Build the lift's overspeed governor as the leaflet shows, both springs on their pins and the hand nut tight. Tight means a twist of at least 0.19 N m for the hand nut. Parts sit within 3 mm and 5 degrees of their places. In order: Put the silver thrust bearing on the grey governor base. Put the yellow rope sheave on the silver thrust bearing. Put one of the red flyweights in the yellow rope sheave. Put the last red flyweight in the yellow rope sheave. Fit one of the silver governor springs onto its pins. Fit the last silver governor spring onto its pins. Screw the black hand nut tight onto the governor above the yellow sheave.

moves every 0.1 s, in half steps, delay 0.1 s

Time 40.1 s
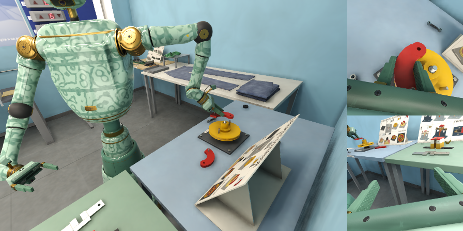C530 R351638367598508481482492402110e300583429 L562619450577563487484500401037e531512453

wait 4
L500496502
hold
hold
L498496502
hold
hold
L500500502
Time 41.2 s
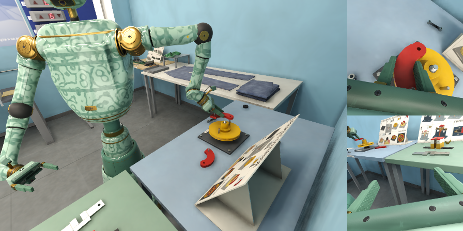C530 R351638367598508481482492402110e300583429 L562620449577563487484500401037e531514452

L500504502500500500500
L500506502
L500506502502498500500
L497508504
L498508502
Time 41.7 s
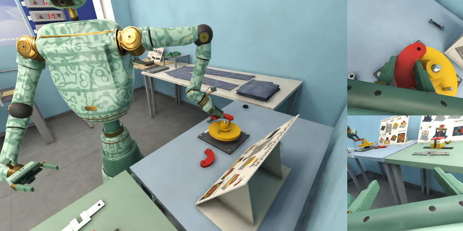C530 R351638367598508481482492402110e300583429 L563622450577563488484501401037e531515451

L500506502
L500506502
L498508502
L498508500
hold
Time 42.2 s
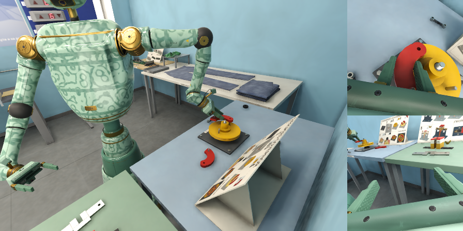C530 R351638367598508481482492402110e300583429 L563625450577563488484501401037e531518449

L500500502
L498498502
hold
hold
L500510500502500498500
L500524500
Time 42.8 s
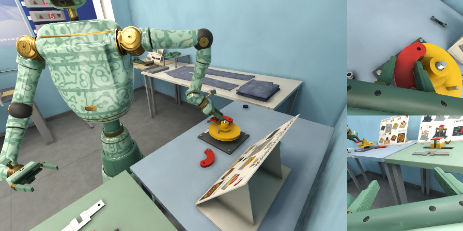C530 R351638367598508481482492402110e300583429 L563626450577563489485501401037e531519449

L500526502
L500522502500502500514
L500512502500500500508
L496506497496500501500
L494502497489500504500
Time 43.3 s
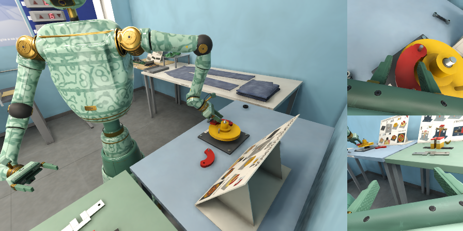C530 R351638367598507481482492402110e300583429 L563631451577563489484502401050e531525446

L496494499479500506500
L494490501472500507500
L492488501468500507500
L494490499471492503500
L495494495478484500496
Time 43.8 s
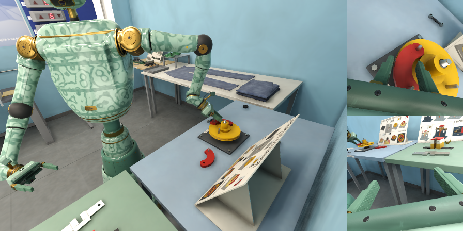C530 R351638367598507481482492402110e300583429 L562630450574563477485482403045e531525447

L493498491488476498500
L490498488496470499500
L490500486500468500500
L493500484500470500500
L495500485500474500500
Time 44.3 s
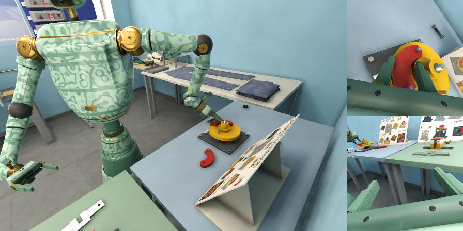C530 R351638367598507481482492402110e300583429 L560629449579560488506473404041e531525446

L496500489500478500500
L497500491498486500500
hold
hold
hold
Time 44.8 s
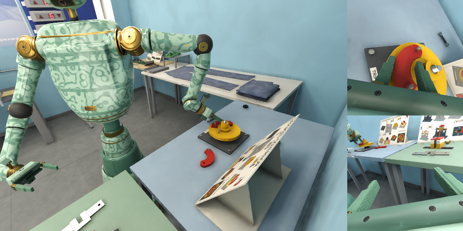C530 R351638367598507481482492402110e300583429 L559629446580560501522472406041e531525445

L500480502
L499456504
L499440504
L495440495502494502504
L484464463503478507500
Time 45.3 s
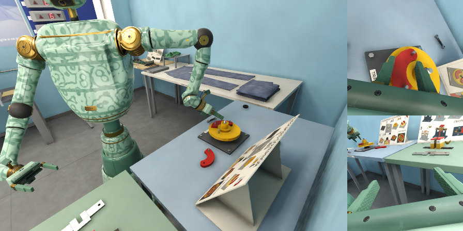C530 R351638367598507481482492402110e300583429 L559621447580560500522472406041e531517449

L471494432506462511505
L460516412506454513500
L457524409505452515500
L459524420506456513500
L463520431504460513504
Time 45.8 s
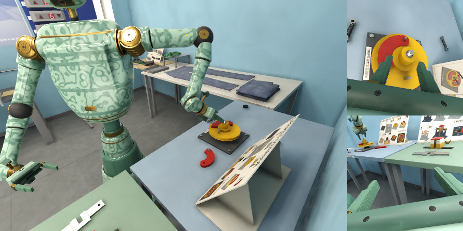C530 R351638367598507481482492402110e300583429 L552619430569567527552480417050e531519446

L466518437502464513500
L467518435502466513500
L462522424504460513500
L455526411504454515500
L451530406501454516500
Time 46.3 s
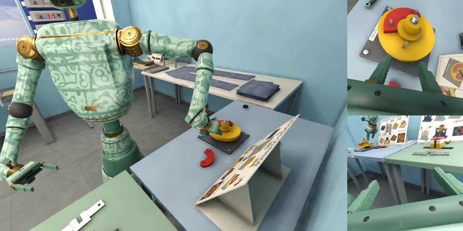C530 R351638367598508481482492402110e300583429 L544624414550572547576489436054e528531432

L456532415499458516505
L471534446498472510500
L488534476497488504500
L499524494
L502508500498500500505
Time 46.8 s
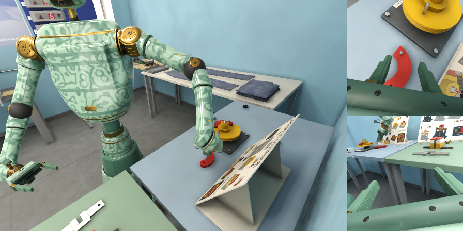C530 R351639367598508481482492402110e300583429 L534633394522576561594500466054e518544416

L500500502500500500505
L500498502500500500497
hold
L502500500
hold
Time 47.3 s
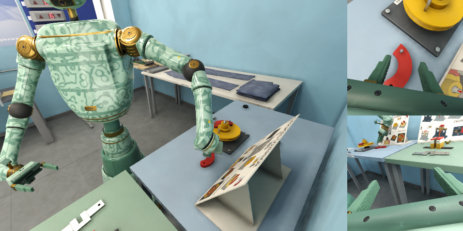C530 R351638367598508481482492402110e300583429 L534634394522577561594500466056e518545415

hold
hold
L504516499
L507534497
L507542497
L504540499
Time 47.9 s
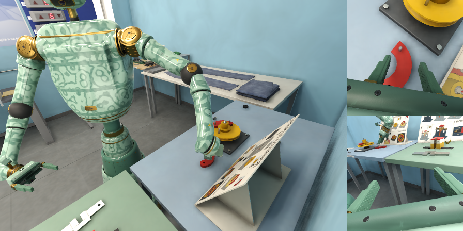C530 R351638367598508481482492402110e300583429 L535639393521576561594500466056e515548414

L502534500
L500526500
L500514500
hold
hold
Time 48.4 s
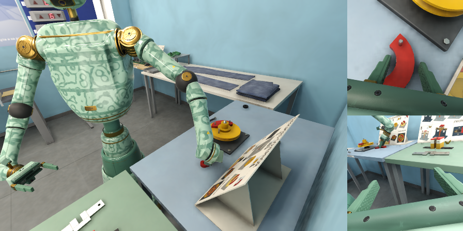C530 R351638367598508481482492402110e300583429 L535646393521576561594500466056e510554411

L500500500498500500460
L500500500500500500460
L500500500500500500462
hold
hold
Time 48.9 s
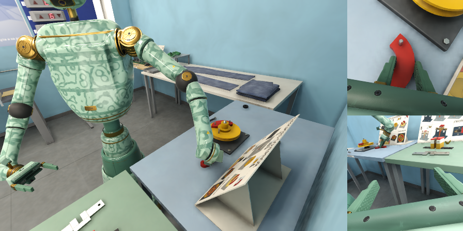C530 R351638367598507481482492402110e300583429 L535646393522577561594500466036e510554411

hold
L502476500500502500500
L504454503500508500500
L511440506500522500500
L516442513502534500500
L525450519502544500500
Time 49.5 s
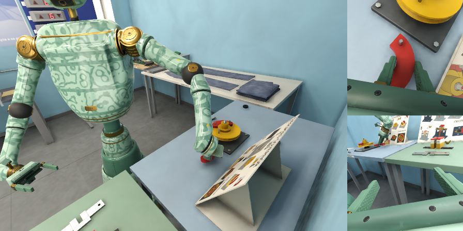C530 R351638367598507481482492402110e300583429 L537637394529577557590499456037e516547415

L534460526502550500500
L539466533502552500500
L541468533502552502500
L541470533502552502500
L541472533500552500500
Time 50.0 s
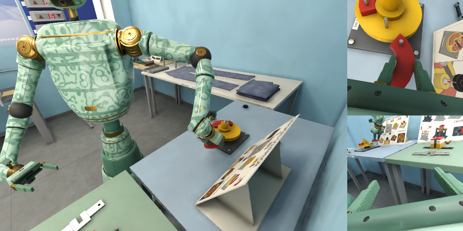C530 R351638367598507481482492402110e300583429 L546628401551577539560500420037e526535428

L541472535500552500500
L541472535500552500500
L539472535502552500500
L539472535502552500500
L537472533500550500500
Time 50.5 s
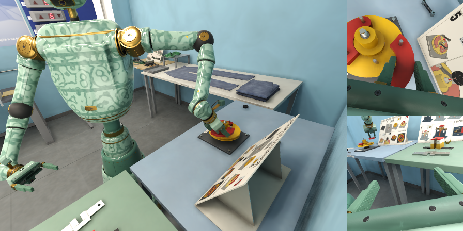C530 R351638367598507481482492402110e300583429 L557622410563577510516500401037e531521443

L535474530500548498500
L525492523502534498500
L514510515502520500500
L505512505500508500500
hold
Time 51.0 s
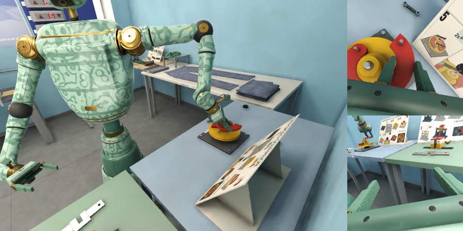C530 R351638367598508481482492402110e300583429 L563621415563577490484500401037e531512450

hold
hold
L500498502
L500502502
L497504504500500498500
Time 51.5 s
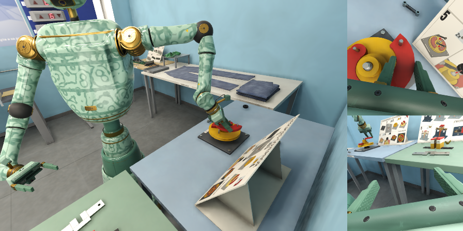C530 R351638367598508481482492402110e300583429 L563621416563577490484500401036e531512450

L497506504498500498500
L497506504
L499506504
L500506502
L498508500
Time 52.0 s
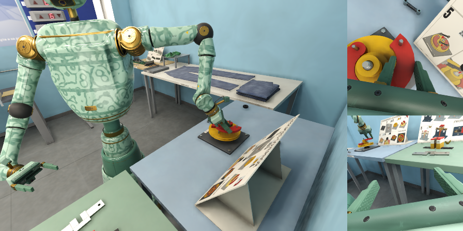C530 R351638367598508481482492402110e300583429 L563624416564576489484499401036e531514449

L498506500
L498496500
L500492502
hold
hold
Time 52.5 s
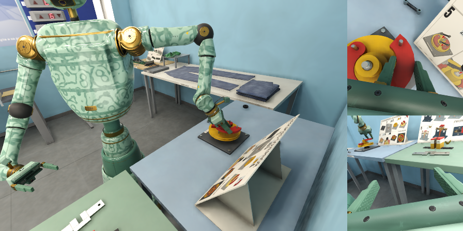C530 R351638367598508481482492402110e300583429 L563624416564576489484499401036e531514448

hold
hold
L498494500500500498500
L498492498499500496500
L498492498499500496500
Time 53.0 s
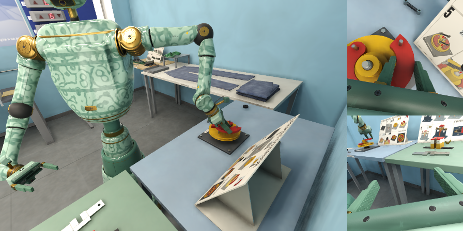C530 R351638367598508481482492402110e300583429 L563624416564576489484499401036e531514448

L498500500501500496500
L498506500
L498508500
L498504500
hold
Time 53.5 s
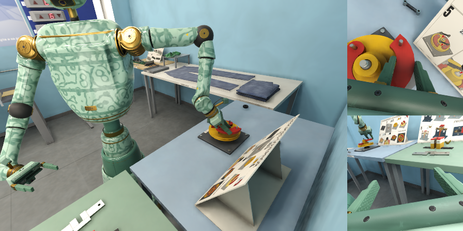C530 R351638367598508481482492402110e300583429 L563625416566575489484500401036e531516447

hold
hold
L500510500
L500524502498500500500
L498528502
L500522502500500500514
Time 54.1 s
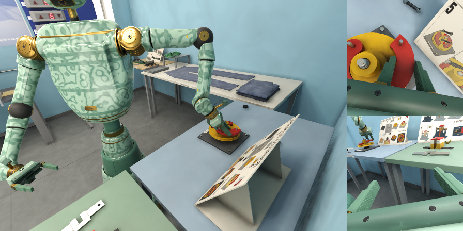C530 R351638367598508481482492402110e300583429 L563628416566575489484499401036e531519446

L500510502500500500508
hold
L497504504
L500500500502500500500
L498498500512500500500
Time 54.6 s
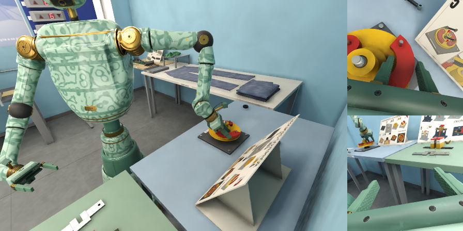C530 R351638367598508481482492402110e300583429 L563631416566574488484499401044e531521445

L498494500522498500500
L498490498529498499500
L498490498529498497503
L500492502527492499500
L501492504523484498493
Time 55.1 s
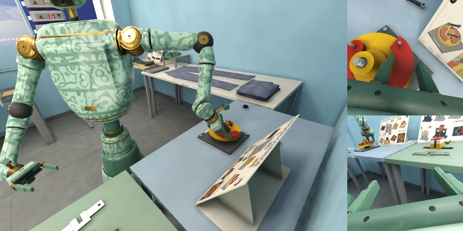C530 R351638367598507481482492402110e300583429 L563630416566575503485517403047e531522443

L505496509513476498500
L506498511504470499500
L507500517500468500500
L507500517500468500500
L505500517500472500500
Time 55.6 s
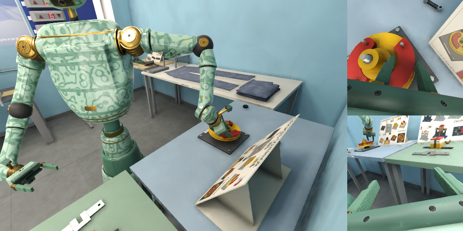C530 R351639367598508481482492402110e300583429 L564629417563573525506527404041e530526440

L504498515500478500500
L502498511500486500500
hold
L498500502
hold
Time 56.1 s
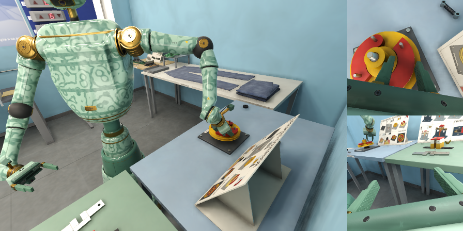C530 R351639367598508481482492402110e300583429 L565629420558574535522527406041e530527439

hold
L500500502500498500500
L499500504500494500500
hold
hold
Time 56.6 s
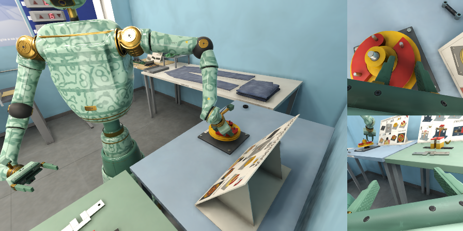C530 R351639367598508481482492402110e300583429 L565629420557574536524527407041e530527439

L500476498
L501452496
L500434500
L498430514500498498514
L493440552495492495500
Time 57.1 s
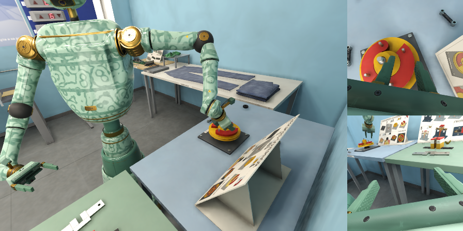C530 R351638367598507481482492402110e300583429 L564619421557573536524527407040e531521443

L486454591490488490521
L482468615490486488500e497440554
L482480615490484488506
L486490595492486490500
L488498579493490491506
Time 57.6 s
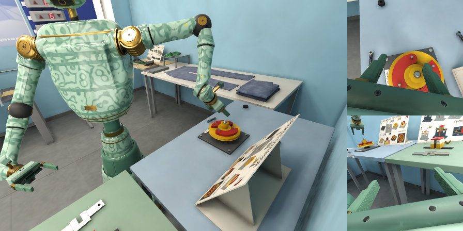C530 R351638368598507481482492402110e301583428 L560609444560571537537516408072e531506455

L488514581494490489500
L486532593494488487500
L486556595494486487500
L487576589495486485500
L488588579495486485500
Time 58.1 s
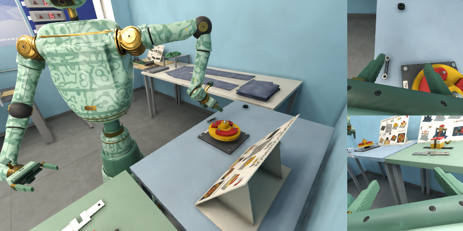C530 R351638367598508481482492402110e301583428 L557618467563567539548506412078e531508454

L491588565494488487505
L493572539497492491500
L495554517498496498497
L497530504500498500500
hold
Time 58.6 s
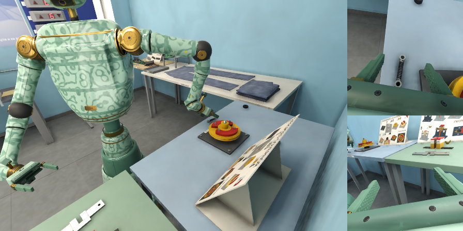C530 R351638367598508481482492402110e301583428 L555637479566563542554499416080e530531444

hold
hold
hold
hold
L498520500500500500460
L494540499500498500460
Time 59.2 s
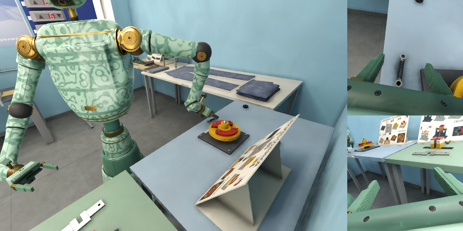C530 R351638367598507481482492402110e301583428 L555638479565563542555500416080e529532443

L494544499500498500468
L498534500
L500518502
hold
L498500500
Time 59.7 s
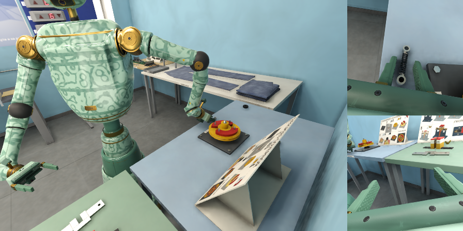C530 R351638367598508481482492402110e301583428 L554646479565562543555500417034e527541441

L500500498500500500466
L500500500
hold
hold
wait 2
R490482500499502506492 L497476495500502500500
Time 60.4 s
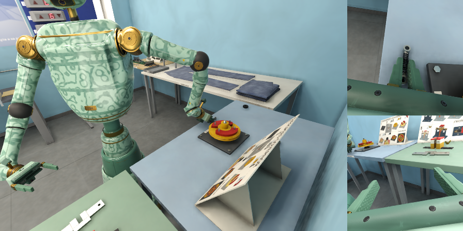C530 R351638367598507481482492402110e301583428 L554646479565562543555500417011e527541441

R475462502496502511477 L488454486500508500500
R459440503495504517500 L468444460500526500500
R451426504498506524488 L445450430500542500500
R449420501501508527500 L431456409500552500500
R451424502504506525494 L428458402500556498500
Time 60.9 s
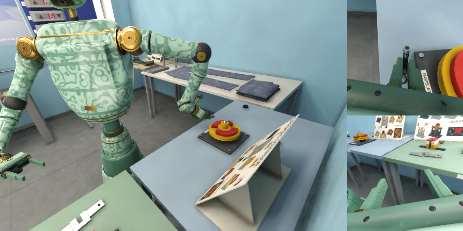C530 R342625367595522477480487403075e286577440 L546635468572563528536500407011e529533443

R459436501505506519500 L426460400500558498500
R465444500505506515493 L422462399500558500500
R461440501511506518500 L418468398500558500500
R453428502514508523500 L418474398500558500500e492524478
R449422503519510522500 L417480396500558500500
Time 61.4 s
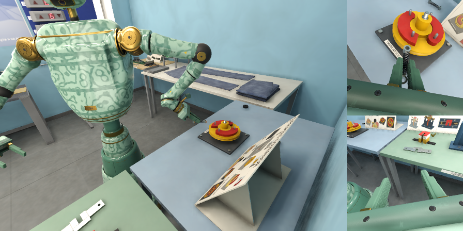C530 R331608367587542474476489404062e269562447 L526625442577563490487500401011e529534442

R451424504521510518500 L413486394500558500500
R461440503520508514500 L410490397500558500500
R473460501515504509503 L410492397498558500500
R487480502508502503500 L408492397498558500500
R496492499502502500497 L406494396500558500500e482518454
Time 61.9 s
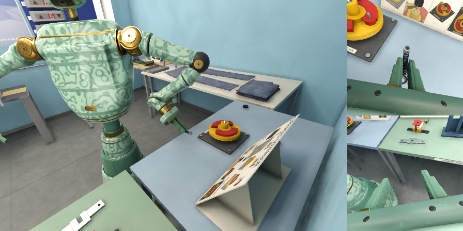C530 R321593368578557475470500405065e259542448 L504621415562563453440500420011e526541435

R500498500500500500500 L406494398500558500500e485510457
R500500500 L406492398500558502500e486502461
L406492400500558502500e489498468
L404492400500558502500e488494463
L403492402502558502500
